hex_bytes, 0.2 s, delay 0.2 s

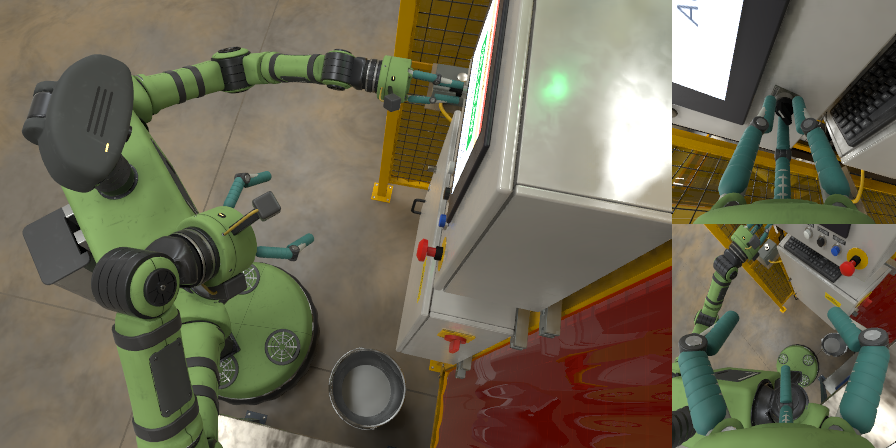R -98 616 252, 48 67 57, 82 -12 -56, 102. L 207 790 584, 97 0 -22, -18 59 -79, 23. Camera 2163, -3 93 36, 100 3 0

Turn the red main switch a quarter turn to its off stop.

7FEA4377693788C6F407B7DF8167267E88217D5668
